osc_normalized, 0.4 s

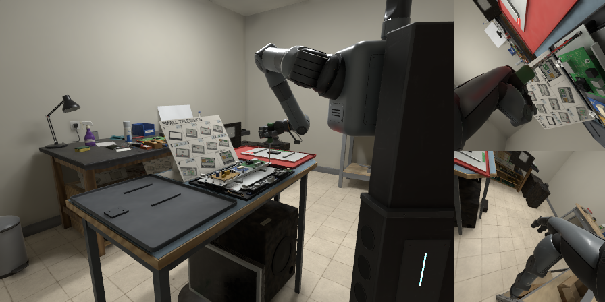R 468 -514 183, 0 0 -100, 98 21 0, 96, tips 17 -26 116, 31 121 114, 6 122 115, -20 122 111. L 524 320 176, -31 94 -17, -94 -27 19, 0, tips 23 -35 94, 25 -44 67, 6 -39 65, -13 -38 59. Base. Camera -683 453 370, 98 2 -22, 1 -100 -1

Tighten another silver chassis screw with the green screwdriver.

[0.000, 0.000, 0.000, 0.000, 0.000, 0.000, -1.00, 0.000, 0.000, 0.000, 0.000, 0.000, 0.000, 0.000, 0.000, 0.000, 0.000, 0.000, 0.000, 0.111, 0.015, 0.000, 0.000, 0.002, -0.453, 1.00, 0.000, 0.000, 0.000, 0.000, 0.000, 0.000, 0.000, -0.023, 0.014, 0.000, 0.005, 0.008, 0.000, 0.000, 0.000]
